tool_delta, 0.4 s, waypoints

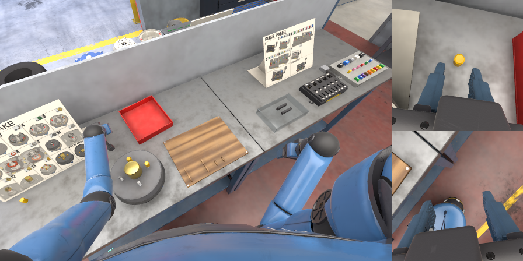R 372 683 314, 5 96 27, 99 0 -17, 69. L -476 803 513, -32 77 56, 87 0 50, 36. Base. Camera 850, 0 84 54, 100 0 0

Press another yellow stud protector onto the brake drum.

R500500500 L501503549501501500500 B500500500
